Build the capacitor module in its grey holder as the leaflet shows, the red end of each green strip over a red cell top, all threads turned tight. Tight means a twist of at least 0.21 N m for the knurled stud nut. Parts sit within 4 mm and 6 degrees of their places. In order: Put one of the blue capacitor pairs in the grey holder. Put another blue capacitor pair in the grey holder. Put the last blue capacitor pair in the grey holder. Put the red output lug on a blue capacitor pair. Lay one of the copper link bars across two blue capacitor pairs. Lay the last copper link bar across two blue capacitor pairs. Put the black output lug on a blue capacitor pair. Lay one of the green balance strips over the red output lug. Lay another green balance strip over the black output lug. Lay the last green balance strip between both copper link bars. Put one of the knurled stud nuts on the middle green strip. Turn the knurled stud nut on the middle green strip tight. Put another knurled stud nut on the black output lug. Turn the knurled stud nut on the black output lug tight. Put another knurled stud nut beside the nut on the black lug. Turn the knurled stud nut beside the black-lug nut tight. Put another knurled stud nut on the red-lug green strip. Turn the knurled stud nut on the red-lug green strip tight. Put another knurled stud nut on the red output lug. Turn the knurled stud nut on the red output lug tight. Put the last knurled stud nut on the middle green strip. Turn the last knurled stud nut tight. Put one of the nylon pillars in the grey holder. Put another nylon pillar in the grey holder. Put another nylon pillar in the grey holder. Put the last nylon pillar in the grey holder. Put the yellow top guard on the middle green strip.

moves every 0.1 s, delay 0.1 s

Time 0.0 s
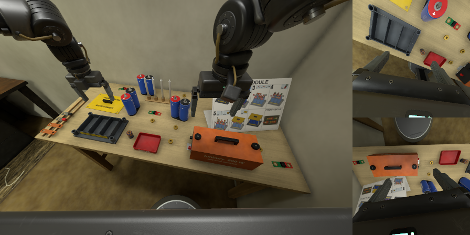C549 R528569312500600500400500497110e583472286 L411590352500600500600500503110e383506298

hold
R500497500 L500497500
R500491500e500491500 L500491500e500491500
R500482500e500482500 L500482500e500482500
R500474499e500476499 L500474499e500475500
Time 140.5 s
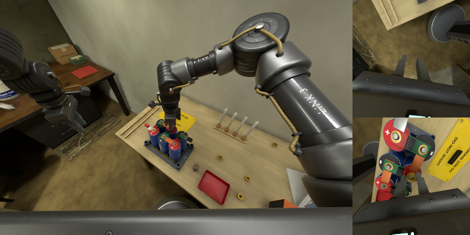C549 R493625341500600500518500598026e547529328 L407597318500600500538500407027e362514279

R501500500500562500500
R501500499500562500500
R501500499500562500500e500505501
R501500499500562499500
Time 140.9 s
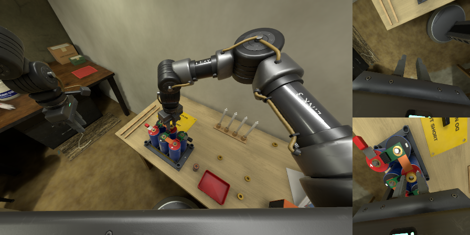C549 R493625341499600500587501550026e549534330 L407597317500600500538500407027e362514279

R501500499500562499500e497498499
R500500499499562500500e499501500
R500500499499562500500e498497499
R500500499500562500500
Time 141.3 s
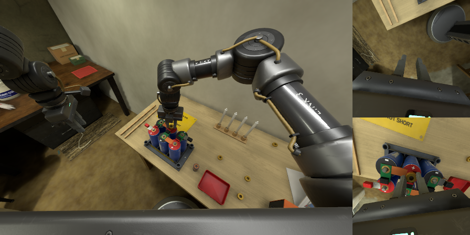C549 R493625341500600500595500468026e549534330 L407597318500600500538500407027e362514279

R500500499500563500500e500500500
R500500499500563500500e500500500
R500500499500562500500e499496499
R500500499500562500500
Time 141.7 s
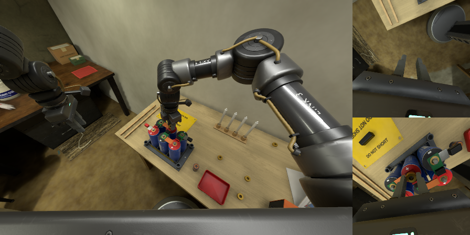C549 R493625341500600500536500407026e549534330 L407597318500600500538500407027e362514279

R500500499500562500500e500500500
R500500499500562500500e500500500
R500500499500561500500e499496499
R500500500500562500500
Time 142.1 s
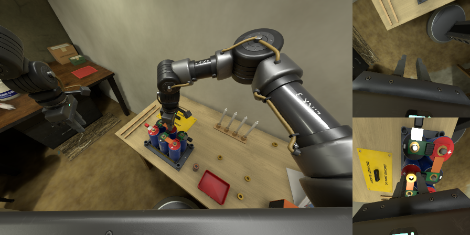C549 R493625341500600500453500412026e549534330 L407597318500600500538500407027e362514279

R500500500500558500500e503508502
R500500500499539500500
R500500500500517500500
hold
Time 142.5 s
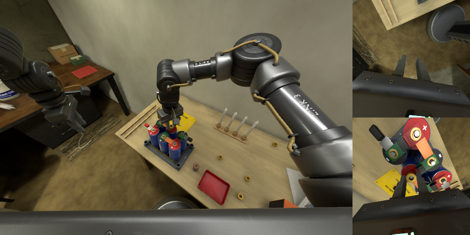C549 R493625341500600500414500449026e549536331 L406596318500600500538500407027e362514279

hold
hold
R500500500500500500510
R500500500500500500509
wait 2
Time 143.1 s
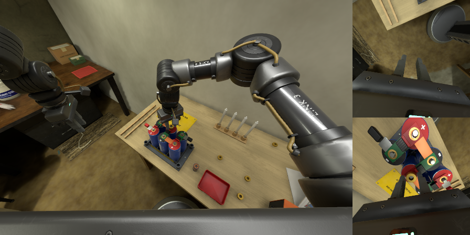C549 R493625341500600500414500450035e549536331 L407596318500600500538500407027e362514279

R501500500500487500500
R501499500500464500500e499490498
R500499499500446500500
R500499499500439500500e496484496
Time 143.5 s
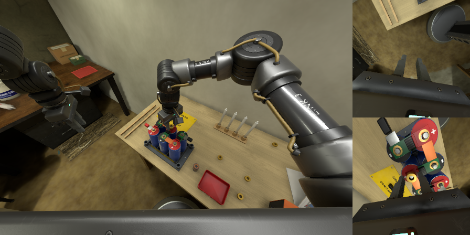C549 R493625341500600500442500419035e548533330 L406597318500600500538500407027e362514279

R500500500500438500500
R500499500500437500500e495484495
R500500500499438500500
R500499500499438500500e493484494
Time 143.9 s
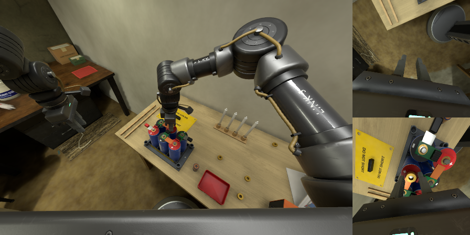C549 R493625341500600500523500403035e546527328 L407597317500600500538500407027e362514279

R500499500500438501500
R500500500500439501500
R500500500500438500500e491486493
R501500500500438500500e494490495
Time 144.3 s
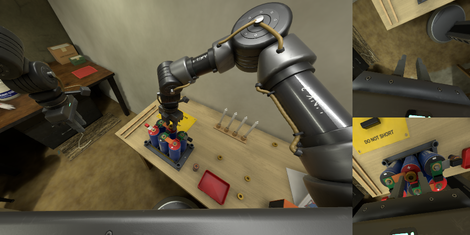C549 R493625341500600499589500454035e543522326 L406597318500600500538500407027e362514279

R501499500500438500500e498494497
R501500499500438500500e501499500
R500500500500438501500e501501501
R500500500500439501500e501500500
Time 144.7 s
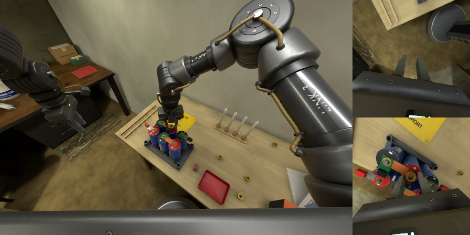C549 R493625341500600500593500537035e543521325 L407597318500600500538500407027e362514279

R500500500500438500500e501501500
R500500500500438500500e500500500
R499499500500437500500e500499500
R500500500500437500500e500499500
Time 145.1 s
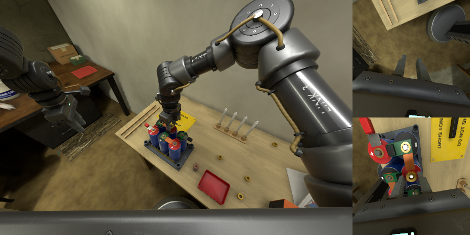C549 R493625341500600500533500595035e543521325 L407597318500600500538500407027e362514279

R500500499500438500500e500500500
R501500500500438500500e501500500
R501500500500438500500e501500500
R500500500500438500500e500500500
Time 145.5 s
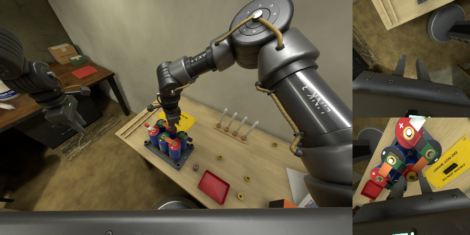C549 R493625341500600500449500586035e543520325 L407597317500600500538500407027e362514279

R500500500500438500500
R500500500499437500500
R500499500499451500500
R500499500500473500500
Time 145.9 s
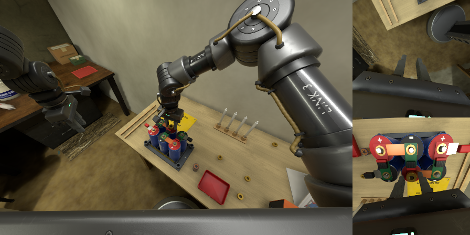C549 R493625341500600500403501523035e541518323 L407597318500600500538500407027e362514279

hold
hold
hold
R500500499500500501465
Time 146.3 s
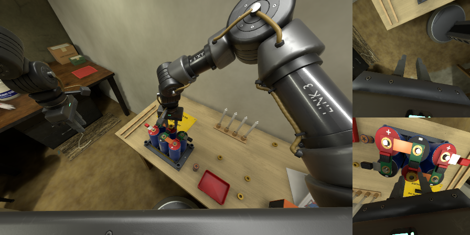C549 R493625341500600500401500516035e540517323 L406597318500600500538500407027e362514279

hold
R500500500500500500500
hold
R501500500
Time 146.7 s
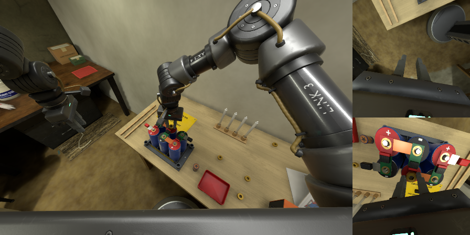C549 R493625341500600500401500515027e541517323 L407597318500600500538500407027e362514279

hold
R501500500500513500500
R501500500500536500500
R501500500500554500500
R501500500500562500500
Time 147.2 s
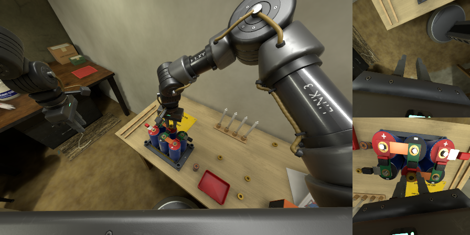C549 R493625341500600500410500545027e543520325 L407597318500600500538500407027e362514279

R501500500500563500500
R501500500500562500500
R501500500500561500500e506512505
R501500500500562500500
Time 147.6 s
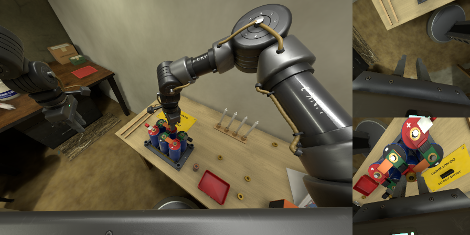C549 R493625341500600500476500597027e546526327 L407597318500600500538500407027e362514279

R501500500500563500500
R501500499500563500500
R501500499500563500500
R501500499500562500500
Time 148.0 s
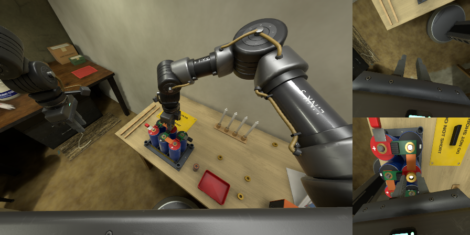C549 R493625341500600500558500582027e548532329 L407597317500600500538500407027e362514279

R501500499499562500500e501504501
R501500499499562500500
R501500499500563500500e498497499
R500501499500563499500
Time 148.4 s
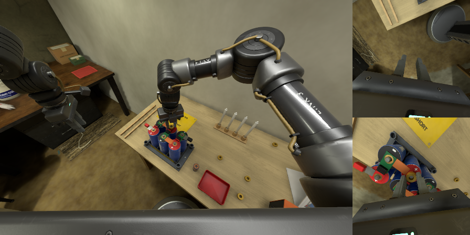C549 R493625341500600500600500509027e549534330 L407597318500600500538500407027e362514279

R500501499500562499500e498497499
R500500499500562500500
R500500499500562500500e501499500
R500500499500562500500e500500500
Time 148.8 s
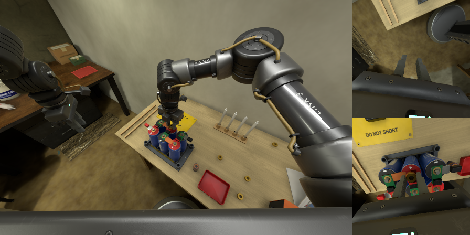C549 R493625341500600500571500430027e549534330 L407597318500600500538500407027e362514279

R500500499500562500500e499496499
R500500499500563500500
R500500499500562500500e500500500
R500500499500562500500e500500500
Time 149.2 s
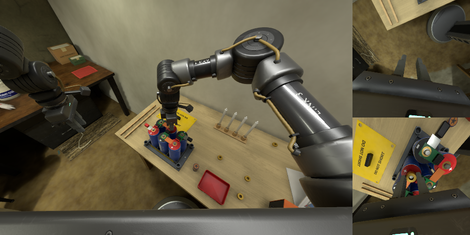C549 R493625341500600500494500400027e549534330 L407597318500600500538500407027e362514279

R500500499500562500500e501499500
R500500500500562500500e501504501
R500500500500550500500
R500500500500527500500
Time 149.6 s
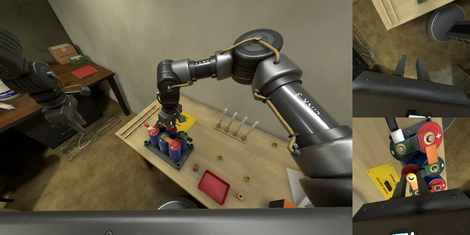C549 R493626341500600500421500439027e549535330 L407597318500600500538500407027e362514279

R500500500500508500500
hold
hold
R500500500500500500510
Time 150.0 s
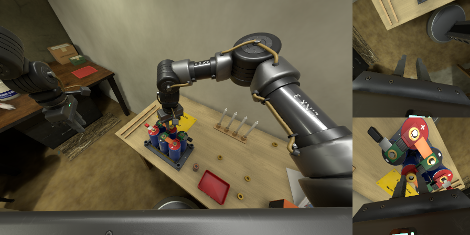C549 R493626341500600500413500450027e549536331 L407597318500600500538500407027e362514279

R500500500500500500508
hold
hold
R501500500500496500500
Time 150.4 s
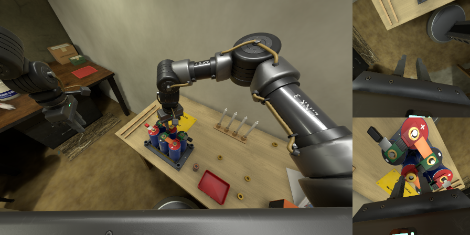C549 R493626341500600500413500451035e549536330 L407597318500600500538500407027e362514279

R501500500500477500500e499492498
R500500500500456500500
R500500499500443500500
R500500499500442500500e496486496
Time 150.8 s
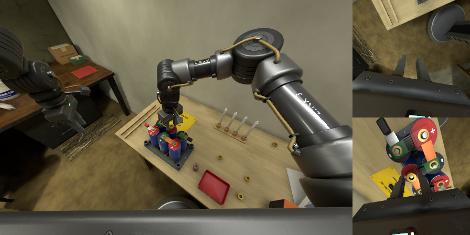C549 R493625341500600500439500421035e548532329 L407596318500600500538500407027e362514279

R501500500500441501500
R501500500500441500500
R500500500500441500500e493486495
R500500500500440500500
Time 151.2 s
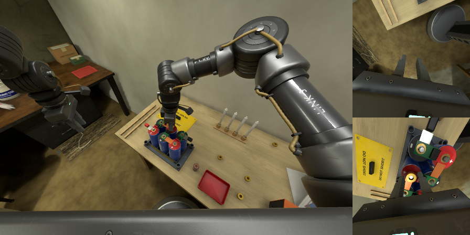C549 R493625341500600500516500401035e546526328 L406596318500600500538500407027e362514279

R501500500500441500500e492483493
R500500500500441500500
R500499500500441500500e495490495
R500499500500441501500
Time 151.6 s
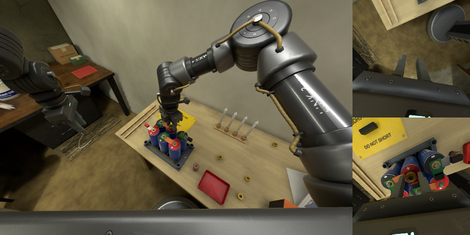C549 R493626341501600500583499445035e543521325 L407597318500600500538500407027e362514279

R501500500500441501500e502501501
R501500500500442500500e501501501
R500500500500442500500e501502501
R500500500500441500500
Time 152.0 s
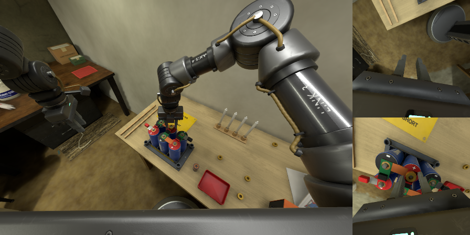C549 R493626341500600500597500523035e543521325 L406597318500600500538500407027e362514279

R500500499500440500500e500500500
R500500499500444500500
R500500500500463501500e502501501
hold
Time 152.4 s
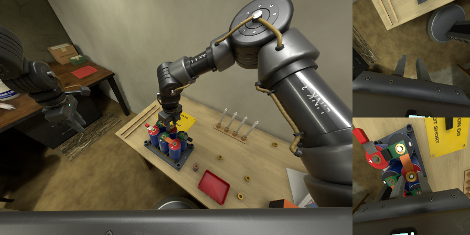C549 R493626341500600500553500585035e543520325 L407597318500600500538500407027e362514279

R501500500500497500500
hold
hold
R500500499500501500465
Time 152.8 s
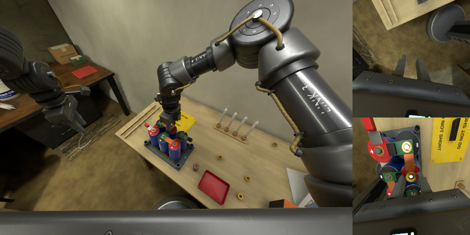C549 R493626341500600500547500588035e543520325 L407597318500600500538500407027e362514279

hold
R500500500
hold
R500500500500512500500
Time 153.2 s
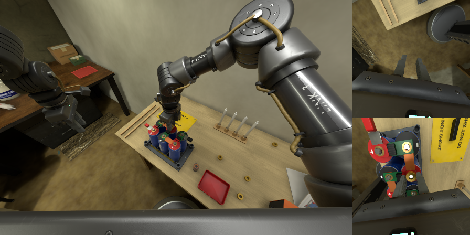C549 R493626341500600500548500588027e543520325 L407597318500600500538500407027e362514279

R500500500500534500500
R500500500500551500500
R500500500500558500500
R500500500500559500500
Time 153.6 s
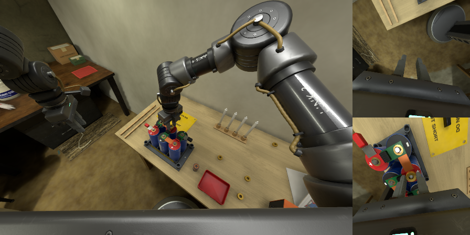C549 R493625341500600500584500555027e545525327 L407597318500600500538500407027e362514279

R500500500500560500500
R500500500500559500500e505512504
R500500500500560500500
R500500500500560500500
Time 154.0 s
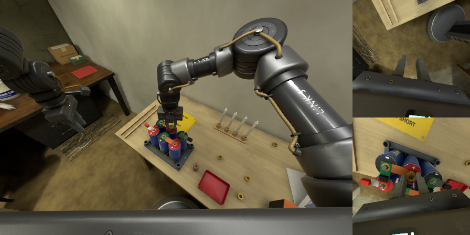C549 R493625341500600500597500475027e548530329 L407596318500600500538500407027e362514279

R501500500500559500500
R501500500500551500500e502507502
R501500500500536500500e500499500
R501500500500523499500
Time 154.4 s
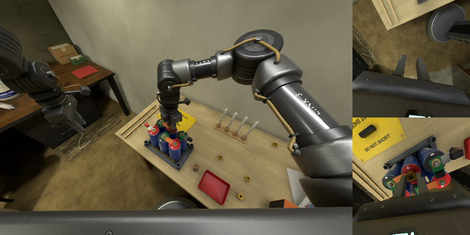C549 R493626341500600500554500416027e549534330 L407597318500600500538500407027e362514279

R501500500500518499500e498498499
R501500500500517500500
R501500499500518500500
R501500499500515500500
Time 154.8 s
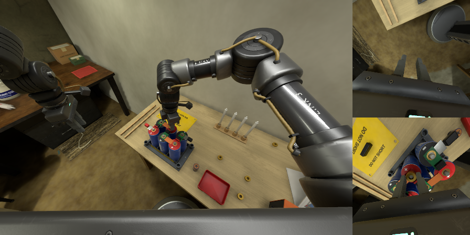C549 R493625341500600500531500405027e549534330 L407596318500600500538500407027e362514279

R500500499500511500500
R500500499500508500500
R500500499500506500500
R500500499500506500500e500499500
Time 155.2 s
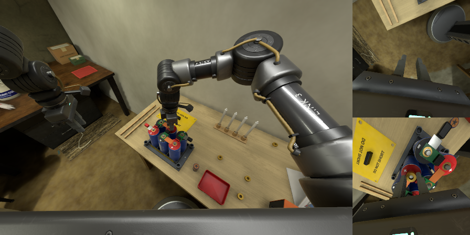C549 R493625341500600500516500401027e549535330 L407596318500600500538500407027e362514279

R501500499500506500500
R501500499500508500500e497493498
R501500499499512500500
R500500499500516500500
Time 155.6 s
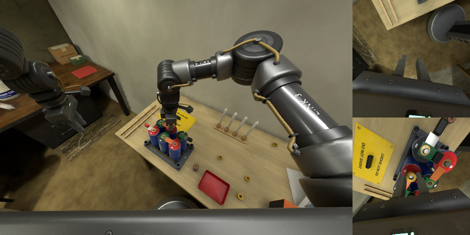C549 R493625341500600500506500400027e549533330 L407597317500600500538500407027e362514279

R500500499500518500500
R501500499500518500500
R500501499500518500500
R500500499500497500500
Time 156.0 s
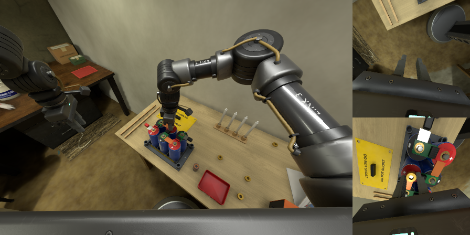C549 R493625341500600500483500401027e549535330 L407596317500600500538500407027e362514278

hold
hold
hold
hold
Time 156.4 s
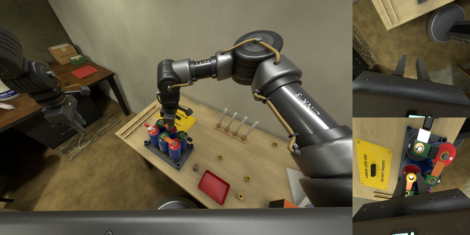C549 R493625341500600500489500401026e549535330 L406596317500600500538500407027e362514279

R500500500500499500511
hold
hold
hold
R502498499500499500500
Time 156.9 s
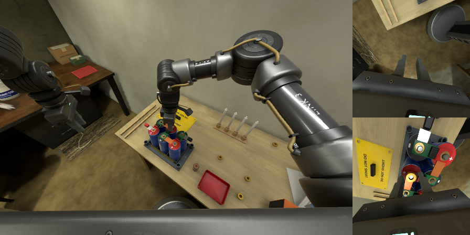C549 R493625341500600500489500401037e549535330 L407596318500600500538500407027e362514279

R508490497500493500500
R519483494500484500500
R536484488500470500500
R550490483500458500500e548479498
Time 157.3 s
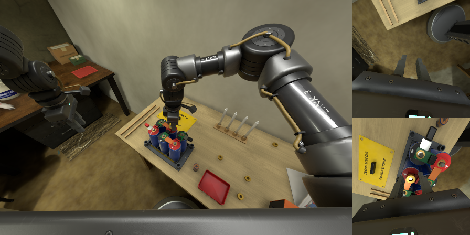C549 R500620339500600500511500401037e557530330 L407596318500600500538500407027e362514279

R558499480500450500500e553483496
R559507480500449500500
R556519481499452500500
R552529482499454500500
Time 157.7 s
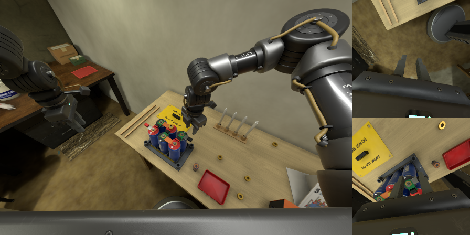C549 R523623332499600501571501430037e578526329 L406596318500600500538500407027e361514279

R550537482499456499500
R547538483500458500500
R548539483500458500500e537525494
R547539484500458500500
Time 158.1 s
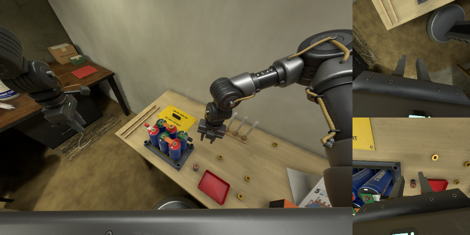C549 R543638325500600500599500483037e595536328 L407596318500600500538500407027e362514279

R546539484500459500500
R544537485500461500500e545540483
R535529488501469500500
R525520492501478500500
